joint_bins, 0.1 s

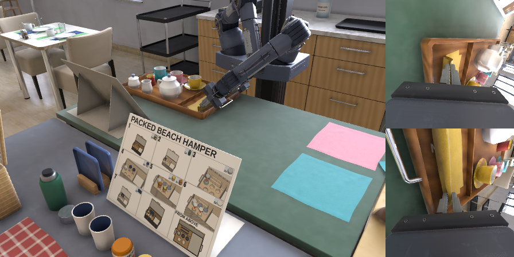R joints -55 78 -10 92 -30 67 75, 326 -10 43, -1 -69 -72, 0 -72 69, 10. L joints 18 72 30 82 -8 32 -1, 534 -11 43, 0 -70 -71, -1 -71 70, 2. Torso joints 575. Base. Camera 1593 823 711, -65 -56 -51, -63 77 -3

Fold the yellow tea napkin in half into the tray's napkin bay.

128 128 128 128 128 128 128 12 128 128 128 128 128 128 128 0 128 128 128 128
